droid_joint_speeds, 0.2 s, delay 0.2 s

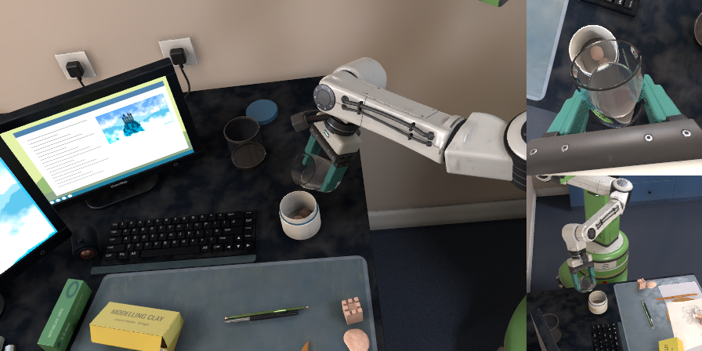R joints -115 80 97 111 -57 -75 108, 585 421 111, 20 36 -91, 94 -32 9, 68. Torso joints 380. Camera 30 923 993, 55 -36 -75, -69 -71 -16

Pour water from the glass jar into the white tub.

[0.15, 0.01, -0.08, -0.33, -0.29, -0.25, -0.06, 0.38, 0.000]
